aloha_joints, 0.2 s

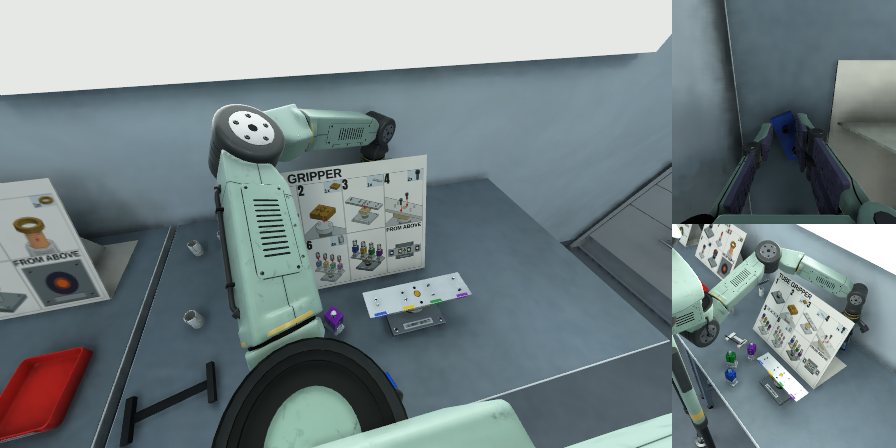R joints -14 114 112 83 62 73 30, 760 -238 40, 0 0 -100, -100 0 0, 28. Torso joints 618. Base. Head -12 48. Camera 233 -17 546, 65 -14 -74, -21 -98 0
[-0.249, 1.993, 1.949, 1.448, 1.082, 1.279, 0.525, 0.23, 0.618, 0.000, 0.000, 0.000, -0.211, 0.837]

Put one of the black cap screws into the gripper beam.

[-0.260, 1.960, 1.920, 1.452, 1.124, 1.294, 0.510, 0.23, 0.618, 0.000, 0.000, 0.000, -0.212, 0.836]
